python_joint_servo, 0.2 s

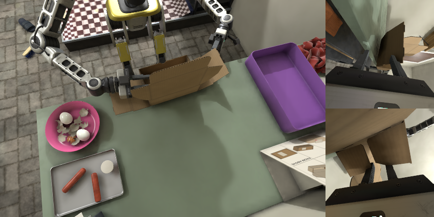R joints 35 46 -51 96 141 -46 99, 446 -56 875, 12 99 -7, -98 12 14, 30. L joints -29 27 25 118 108 -50 8, 375 273 833, 74 -66 -15, 1 -21 98, 60. Torso joints 329. Base. Camera 793 -127 1498, -32 14 -94, 29 96 4
right.servo_j([0.608, 0.799, -0.888, 1.671, 2.467, -0.797, 1.721])
right.gripper.move(0.030)
left.servo_j([-0.513, 0.473, 0.432, 2.061, 1.878, -0.880, 0.139])
left.gripper.move(0.060)
torso.move(0.329)
base.move(0.000, 0.000, 0.000)

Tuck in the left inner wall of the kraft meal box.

right.servo_j([0.604, 0.792, -0.896, 1.654, 2.457, -0.798, 1.712])
left.servo_j([-0.489, 0.611, 0.397, 2.170, 1.724, -0.816, 0.337])
